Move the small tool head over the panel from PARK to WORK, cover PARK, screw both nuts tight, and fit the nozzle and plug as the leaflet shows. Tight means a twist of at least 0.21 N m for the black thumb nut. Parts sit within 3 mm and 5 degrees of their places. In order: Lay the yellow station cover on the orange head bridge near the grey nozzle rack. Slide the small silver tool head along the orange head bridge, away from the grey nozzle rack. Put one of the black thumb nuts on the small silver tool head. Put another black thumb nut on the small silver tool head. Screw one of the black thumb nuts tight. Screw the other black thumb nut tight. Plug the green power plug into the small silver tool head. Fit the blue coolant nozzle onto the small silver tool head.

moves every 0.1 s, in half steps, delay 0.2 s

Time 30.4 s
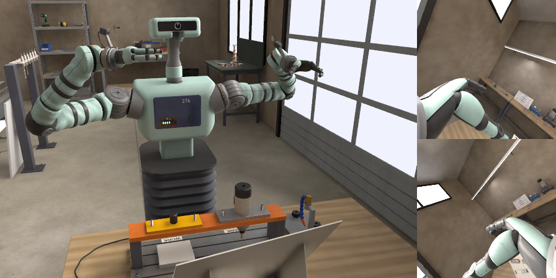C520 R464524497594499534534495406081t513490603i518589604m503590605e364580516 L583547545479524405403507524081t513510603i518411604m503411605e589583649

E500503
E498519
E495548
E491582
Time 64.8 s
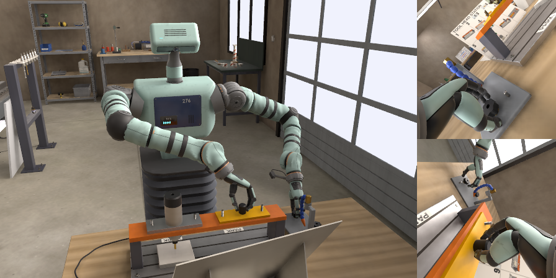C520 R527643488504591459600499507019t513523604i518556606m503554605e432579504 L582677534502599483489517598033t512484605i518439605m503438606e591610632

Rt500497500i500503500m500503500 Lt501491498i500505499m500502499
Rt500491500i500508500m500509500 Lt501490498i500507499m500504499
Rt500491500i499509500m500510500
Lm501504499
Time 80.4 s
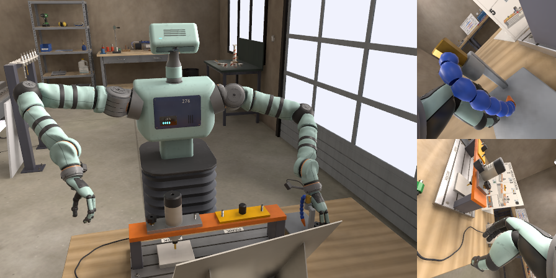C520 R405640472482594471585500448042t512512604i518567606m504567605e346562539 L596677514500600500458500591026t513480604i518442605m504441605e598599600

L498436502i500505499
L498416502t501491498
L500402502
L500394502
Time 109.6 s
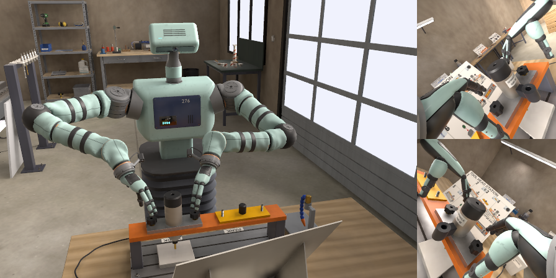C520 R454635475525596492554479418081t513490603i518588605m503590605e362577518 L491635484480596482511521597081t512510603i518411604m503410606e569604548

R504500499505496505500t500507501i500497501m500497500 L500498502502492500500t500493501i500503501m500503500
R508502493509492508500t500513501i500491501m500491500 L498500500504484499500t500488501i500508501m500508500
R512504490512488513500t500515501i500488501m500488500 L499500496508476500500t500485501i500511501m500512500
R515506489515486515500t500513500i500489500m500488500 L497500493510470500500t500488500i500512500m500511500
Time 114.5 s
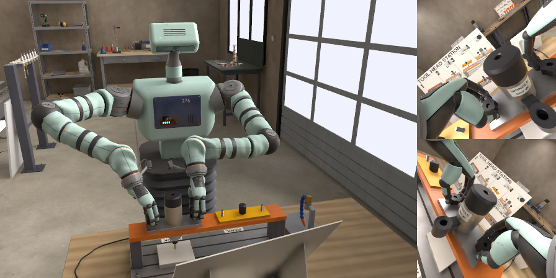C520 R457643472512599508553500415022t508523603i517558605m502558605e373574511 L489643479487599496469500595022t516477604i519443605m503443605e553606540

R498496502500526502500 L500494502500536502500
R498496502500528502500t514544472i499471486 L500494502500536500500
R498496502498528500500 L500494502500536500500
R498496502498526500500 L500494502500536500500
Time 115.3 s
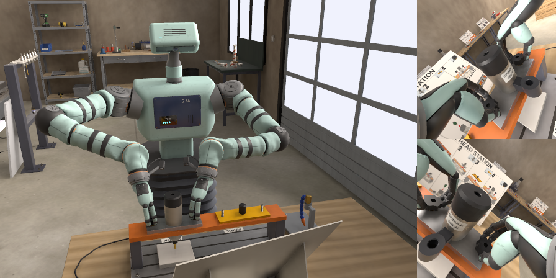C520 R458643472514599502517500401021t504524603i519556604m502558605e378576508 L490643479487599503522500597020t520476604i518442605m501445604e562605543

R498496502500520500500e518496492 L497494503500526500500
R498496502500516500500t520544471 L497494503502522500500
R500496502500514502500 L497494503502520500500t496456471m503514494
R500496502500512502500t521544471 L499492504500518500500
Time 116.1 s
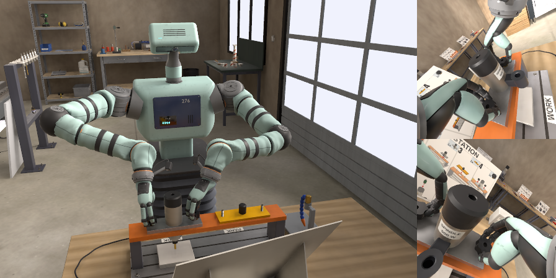C520 R457643472514599500499500400021t505523603i520556605m503557605e381575507 L489643479487599506547501589019t520475604i519445605m502443605e563604544

Rt518538480i497477490m501486494 L504494501t498463480i498523490m502513495
Rt506514497i498492498m500495499 Lt497487496i500508498m501505499
Rt499500500i500501500m500501500 Lt501500500i500499500m499500500
Rt499499500m500501500 Lt500501500i499498500m500499500
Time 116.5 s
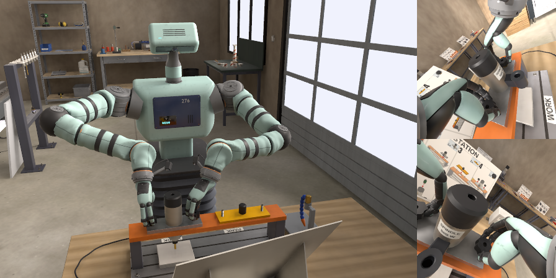C520 R457643472514599500499500400021t506523603i520557605m502557605e381575507 L489643479487599506546501589020t520476604i520445605m503443605e563604544

Rt500499500i500502500m500502500 Lt499501500i499498500m500498500
Rt501499500i500502500m500502500 Lt499501500i499498500m500498500
Rt502494500i500506500m500506500 Lt497506500i499495500m500494500
Rt506489500i499511500m501508500 Lt494511500i499490500m501491500
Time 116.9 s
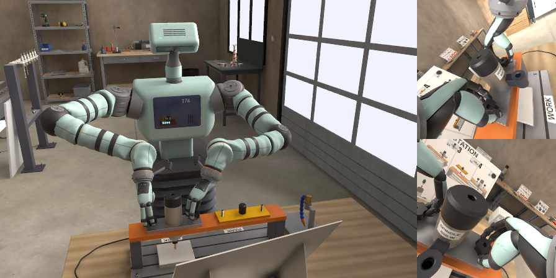C520 R457643472514599500498500400026t504520603i520559605m502559605e382575507 L489643479488599506547500588025t521479604i519441605m502441605e563604544

Rt507492501i498508501m501505500 Lt493510500m501493500
Rt505496501i498503500 Lt495505500i499496500m501497500
Rt503500501i498498500 Li500501500m500501500
Lt499499500i500502500m500501500
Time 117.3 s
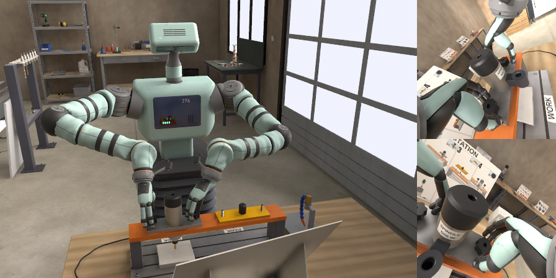C520 R457643471514599500498500400043t511511604i519568606m503566605e382575507 L489643479488599506547500588043t514488604i518432605m503433605e563604544

Rt501501500 Lt499499500
Rt501501500
R500492502 L500494502
R500474502 L499474504
R498458508 L505454505500502500500
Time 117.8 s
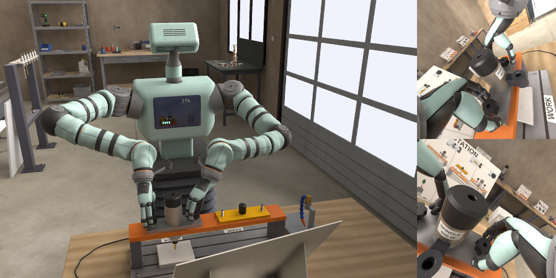C520 R457643472514599500498500400041t512512605i518566605m503566605e382575507 L489643479488599506547500588041t513487604i518434605m503434605e563604544

R485458532501498496500 L526450514497508495500
R468468557501494494500 L550456525491514492500
R456482574500490492500 L572470536488518491500
R451496586502488490500 L589486543486524489500
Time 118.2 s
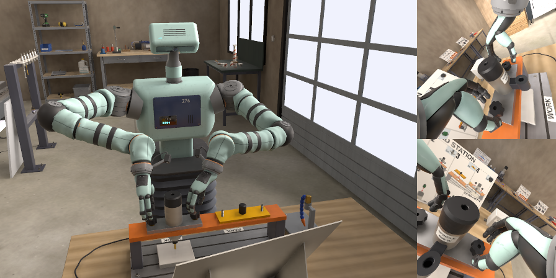C520 R455636476516599500499501400041t513513605i518566605m503566605e375570510 L493634481490599505550501586041t513487604i518434605m503434605e569598546

R449510587502488488500 L594492547484526486500
R450524579502486488500e431504557 L597494545484526486500
R456544564502484488500 L597494545484526486500
R462562545503484486500 L599496545485526485500
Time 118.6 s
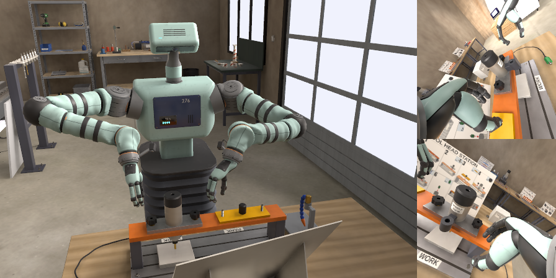C520 R444636493523597502508500400041t513513605i518566605m503566605e359571521 L512631490499600494565505576041t513487604i518434605m503434605e584596561

R472572527503484486500 L597494543485526485500
R478578516503484486500 L597494545484526486500
R479580510503486486500 L599494545484526486500
R482578508501488488500 L599496545484526486500
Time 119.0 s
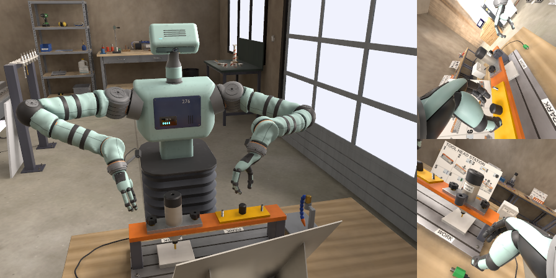C520 R437651501532594507520501402041t513513605i517566605m503566605e351578529 L533630499507598481579506561041t513487604i518434605m503434605e596591580

R484568507500488490500 L599496545484524486500
R487554505502490492500 L597498543484524486500
R491528504e502516502 L596504539488520487500
R498506502e505504497 L593512532492516490500
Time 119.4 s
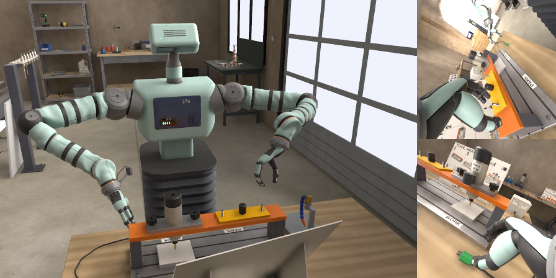C520 R434667503539591512530500404041t513513605i517566605m503566605e349587533 L555630509512594468589504545041t513487604i518434605m503434605e600583600

R500498500e505502497 L591520523495510495500
Re502502498 L584528518497506497500
L568528514498502498500
L553522511
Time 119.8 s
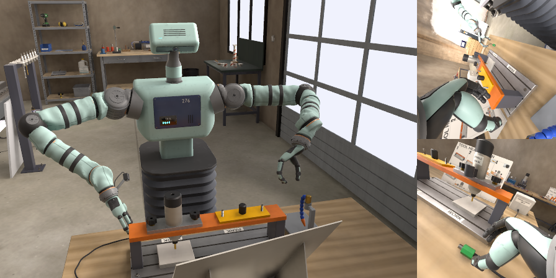C520 R433669503540591513531500405041t513513605i517566605m503566605e349588533 L574633515513591461594502535041t513487604i518434605m503434605e601581609

L529510506
hold
hold
hold
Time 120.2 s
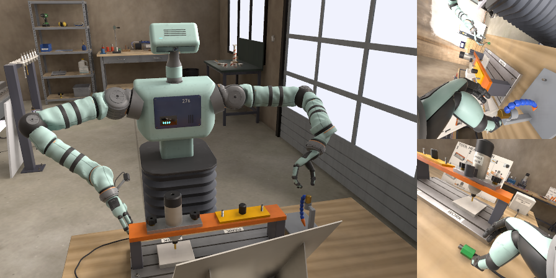C520 R433669503540591513530500405041t513513605i517566605m503566605e349588533 L584638517513591460594502534041t513487604i518434605m503434605e601582611

hold
hold
R498498500 L498498502
L496498501
hold
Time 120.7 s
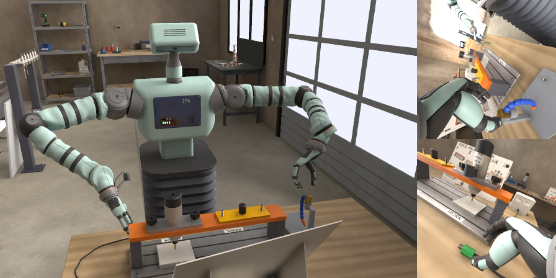C520 R433669503540591513530500405041t513513605i517566605m503566605e349588533 L584638517513591460594501534041t513487604i518434605m503434605e601582610

hold
hold
R507514504500500498500t500503500i500498500m500499500 L501512496t500497500i500502500m500501500
R513530505t501513498i500492499m500495499 L502526490t501487498i499509499m501505499
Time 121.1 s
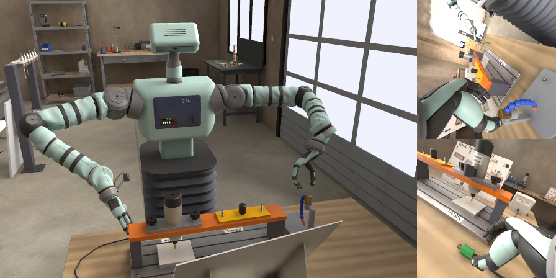C520 R433670503540591513530500405040t513513605i517566605m503566605e349588533 L584638516513591460594501534041t513487604i518434605m503434605e601582610

R515534505500498498500t500503500i500498500m500498500 L503530486t500496500i500502500m500501500
R515532505t501513498i500491499m500494499 L503528486498498498500t501486498i500509499m500506499
R513530507t499495501i500503501m500501501 L504526489t499505501i500497500m500499500
R511526506m500501500 L502524492
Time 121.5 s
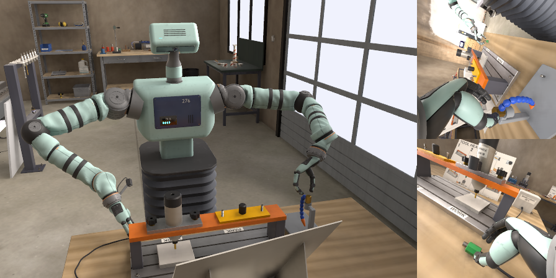C520 R436677503541590514531500405029t513520604i517561605m503562605e351595531 L584644513514591460594501535029t514479604i518439605m503437605e600589607

R507514504 L501512496500500500500
Rt500496500i500502500 L500502500
Rm500502501
hold
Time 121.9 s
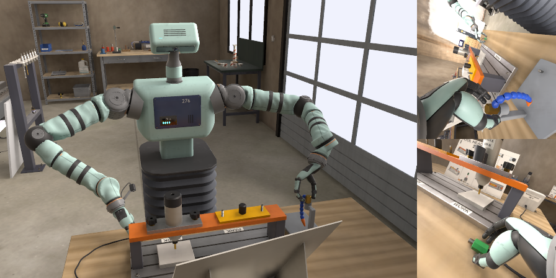C520 R438680504541590513531500405035t512516605i518564606m503562605e353599531 L585648512514591460594501535035t513484604i517437605m504436605e600592606

Rt500504500i500496500m500499501 Lt500497500i500502500m500502500
Rt500510500i500491500m500493501 Lt500494500i500504500m500504500
Rt500512500i500487500m500489501
R499500504t500511500i500493500m500489500 Lt500495500i500504500m500504500
Rt500504500i500493500m500495500 Lt500496500i500504500m500504500
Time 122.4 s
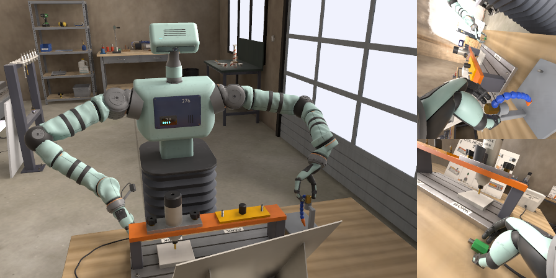C520 R438680504541590513531500405026t513521605i518558606m503560605e353599531 L585648512514591460594501535030t513481604i517439605m504439605e600592606

Rt500501499i500497499m500500499 Lt500496500m500504500
Rt502517493i499486495m500495497 Lt500496500i500504500m500504500
Rt504533484i499477489m500489495 Lt500496500i500503500m500504500
Rt506541476i499471485m500486494 Lt500496500i500504500m500504500
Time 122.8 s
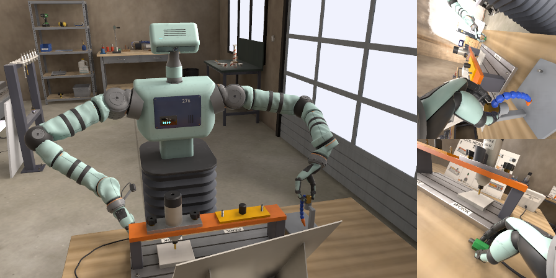C520 R438680504541590513531500405017t512524605i518553606m504554605e353599531 L585648512514591460594501535021t513476604i517443605m504443605e600592606

Rt506541475i499471484m501486494 Lt500500499i500504501m500504501
Rt507541474i499470483m501486494 Lt500501500m500504501
Rt507540475 Li500505500m500505500
Rt506538478i498472485m500487494 Lt501494499i500505499m500502499
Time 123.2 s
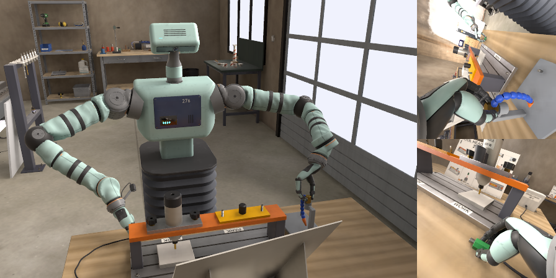C520 R438680504541590514531500405013t512527604i518552605m504553604e353599531 L585648512514591460594501535015t513474604i517447606m504447605e600592606

Rt505535481i498474487m500487495 Lt502480493i500512495m500505497
Rt505534482i498475488m500488495 Lt504469486i499518492m500508496
Rt505532484i498477489m500489496 Lt504469484i499519490m500510495
Rt504530486i498478490m500490496 L498496502t503469484i499520490m501511494
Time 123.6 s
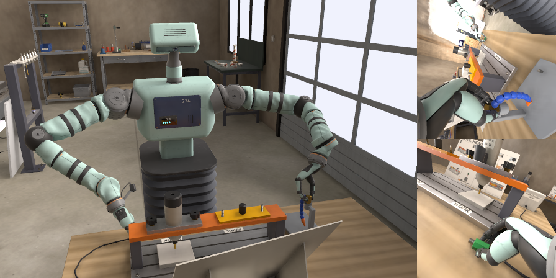C520 R438680504541590514531500405013t512526604i518552605m504553605e353599531 L585648512514591460594501535010t513473604i518451605m503450605e600592606

Rt504529487i498479491 Li500521489
Rt504528487i498480491 Lt503469484i500522489m501512494
Rt504527488i496482492m500491497 Lt503468483
Rt505525490i492487494m500492497 Lt504468482
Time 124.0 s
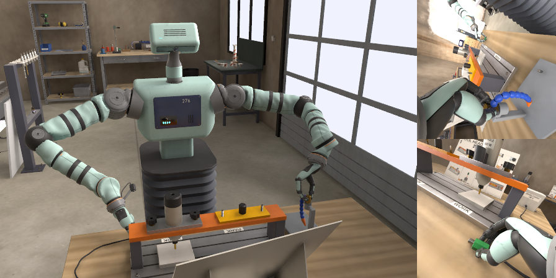C520 R438680504541590514531500405014t512525604i523550605m504553605e353599531 L585648512514591460594501535008t513471604i518451605m504450605e600592606

Rt506526489i492486494 Lt506468482
Rt507527488
Rt507530486i498481491m500491496
Rt506533484i499478490m500490496 Lt504468483i498522489
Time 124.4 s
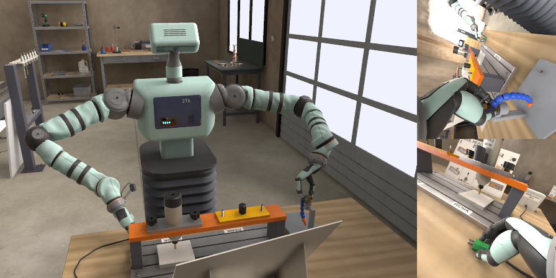C520 R438680504541590514531500405014t512525604i518552605m504553605e353599531 L585648512514591460594501535008t514471604i518451605m503450605e600592606

Rt505534483i501476489
R498500502t504535481i502474488m500490496 Lt503468483
Rt504533484i499476489m500491497
hold
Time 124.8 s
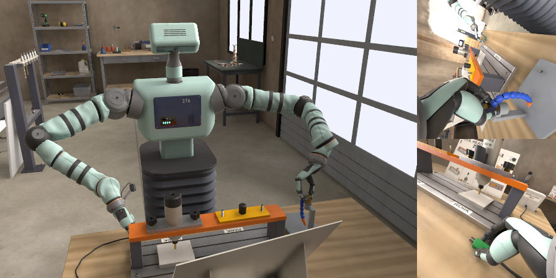C520 R438680504541590514531500405013t514526604i517552605m504552604e353599531 L585648512514591460594501535008t514471604i518451605m503450605e600592606

Rt503533483i500475488m501491496
Rt503532484i500476489
Rt502531485i500477489m500492496
Rt502530486i499478490m500492497
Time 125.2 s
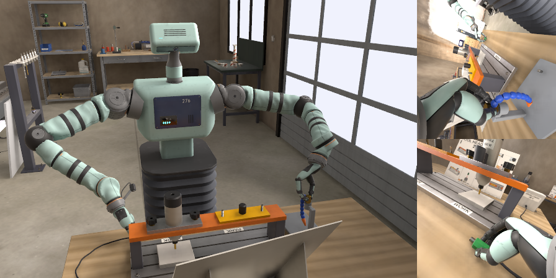C520 R438680504541590514531500405013t514526604i518552606m504552605e353599531 L585648512514591460594501535008t513471604i518451605m503450605e600592606

Rt502529486m500493497
Rt504529486
hold
Rt503529487
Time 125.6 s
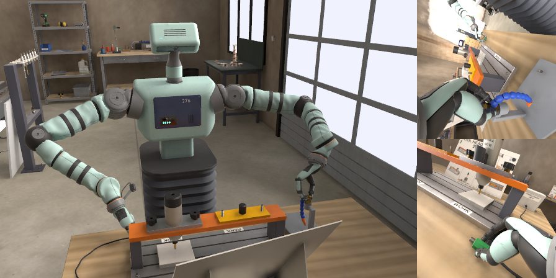C520 R438680504541590514531500405014t514526604i516553605m503552605e353599531 L585648512514591460594501535008t513471604i518451605m503450605e600592606

hold
Rt502529487
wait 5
R498486502e501488494 L498486502
R498470502e497474493 L498476502
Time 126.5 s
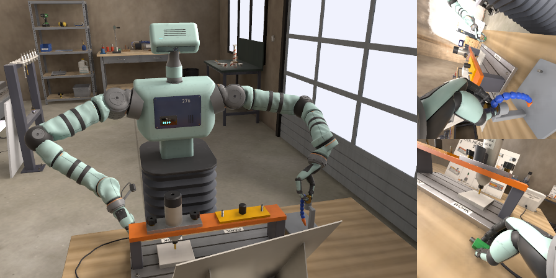C520 R438680504541590514531500405014t514526604i516553605m504552605e353599531 L585648512514591460594501535008t513471604i518451605m503450605e600592606

R498464502e497472495 L498470502
R500466502 L498472502
R500478502 L498482502
L500492502
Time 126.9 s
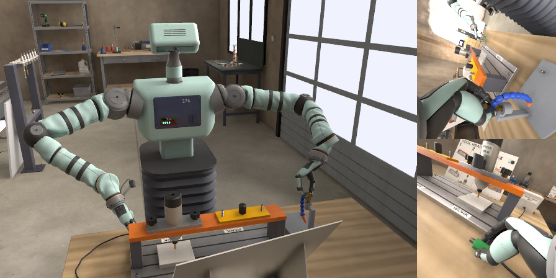C520 R438675504541590514531500405014t513526604i516553605m504552605e352594530 L585644512514591460594501535008t513471604i518451605m503450605e600589606

R500496502
hold
L495496503
L477490513
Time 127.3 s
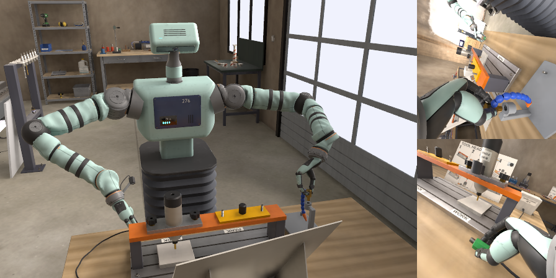C520 R438673504541590514531500405014t513526604i516553605m504552605e352593530 L585643512514591460594501535008t513471604i518451605m503450605e600589606

L456486523
L432480531502500500500
L412478530
L402478518502500502500
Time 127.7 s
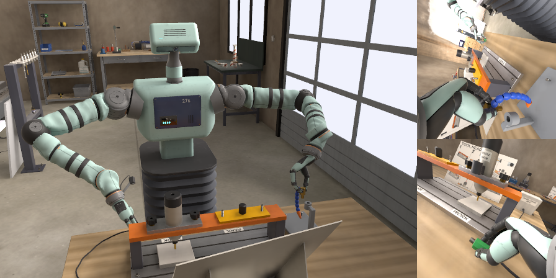C520 R438673504541590514531500405014t513526604i516553605m504552605e352593530 L576640516514591461594500535008t513471604i518451605m503450605e601584609

L397480503502500502500
L396484490502500502500
L397486482502500502500
L398486480502500502500
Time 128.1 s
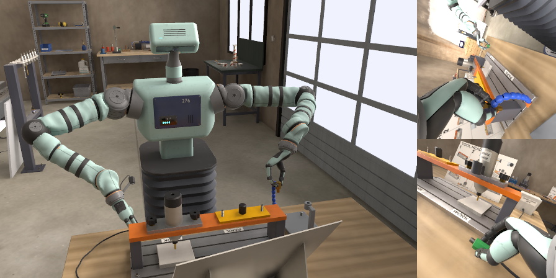C520 R438673504541590514531500405014t513526604i516553605m504552605e352593530 L554637516514591462593501536008t513471604i518451605m503450605e601584604

L396486480502500502500
L396486480502500502500
L398486480502500502500
L398486480502500502500
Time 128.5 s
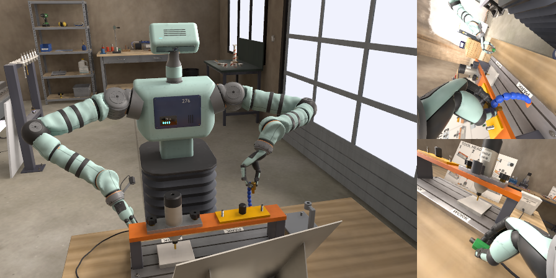C520 R438673504541590514531500405014t513526604i516553605m504552605e352593530 L532635511513592463593501536008t513471604i518451605m503450605e597593587

L398486480502498502500
L398486480502498502500
L398486480502500502500
L400486481502500502500
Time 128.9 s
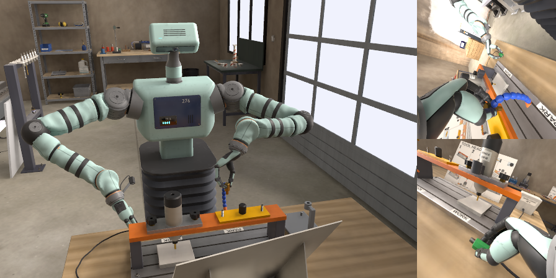C520 R438673504541590514531500405014t513526604i516553605m504552605e352593530 L509632506513593465593501537008t513471604i518451605m503450605e587600566

L402486481502500502500
L405488478502500502500
L412492473
L423496467500500502500
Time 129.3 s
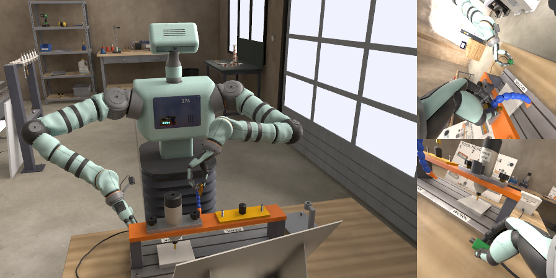C520 R438673504541590514531500405014t513526604i516553605m504552605e352593530 L487630500512594467593501537008t513471604i518451605m503450605e571602548

L436500462
L451502463500500502500e446512476
L464504468
L483502482
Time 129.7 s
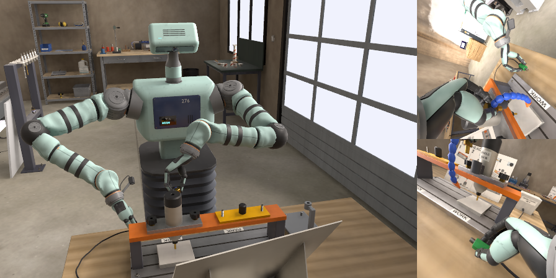C520 R438673504541590514531500405014t513526604i516553605m504552605e352593530 L472631491512594467593501537008t513471604i518451605m503450605e556602539

hold
L504498501
L504498501500500502500
hold
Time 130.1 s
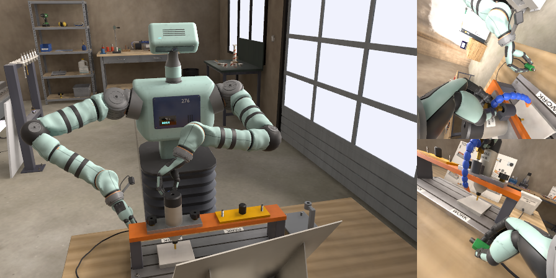C520 R438673504541590514531500405014t513526604i516553605m504552605e352593530 L470631489511594467593502537008t513471604i518451605m503450605e553603538

hold
L503500503500496500500
L505502503502492500500
L503506505
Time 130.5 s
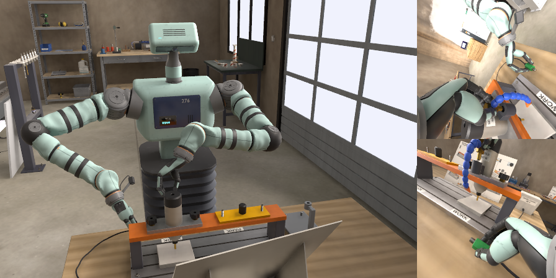C520 R438673504541590514531500405014t513526604i516553605m504552605e352593530 L470632489511594467592502538008t513471604i518451605m503450605e554603538

L503508505
L503510503
L502510502
hold
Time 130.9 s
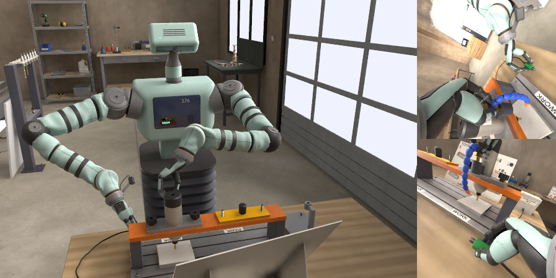C520 R438673504541590514531500405014t513526604i516553605m504552605e352593530 L470634489512594468591502540008t513471604i518451605m503450605e554605539

hold
hold
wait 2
L505496503
hold
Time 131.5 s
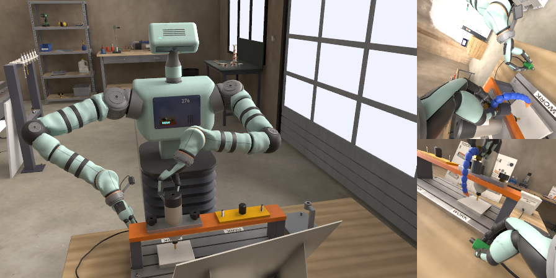C520 R438673504541590514531500405014t513526604i516553605m504552605e352593530 L470635489512594468591502540008t513471604i518451605m503450605e553605539

hold
L503504505
L503508505500498500500
L503510503
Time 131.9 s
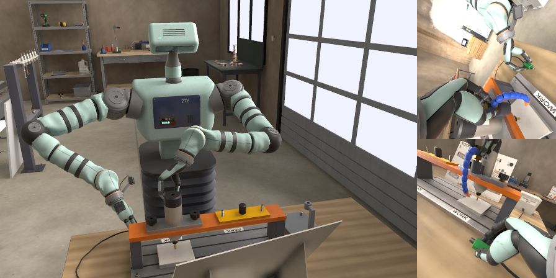C520 R438673504541590514531500405014t513526604i516553605m504552605e352593530 L470635489512594468591502540008t514471604i518451605m503450605e554606539

L505514503
L505518503
L504520501t506469483
L504520501
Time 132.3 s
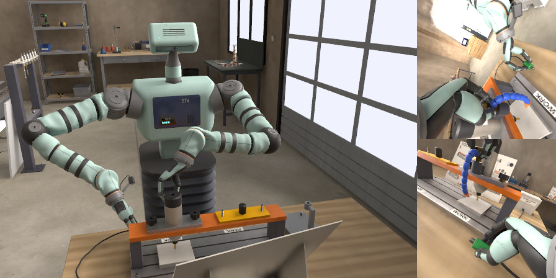C520 R438673504541590514531500405014t513526604i516553605m504552605e352593530 L470636489512594468591503541008t512470603i518451605m502449605e554606540

Lt508469484
hold
hold
L506510501t509470484
L506504501
